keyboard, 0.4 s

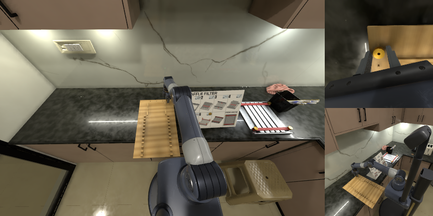R 48 763 702, 0 100 0, 31 0 -95, 36. Base. Head 0 52. Camera 786, 0 78 62, 100 0 0

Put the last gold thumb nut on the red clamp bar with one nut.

> f1 x36
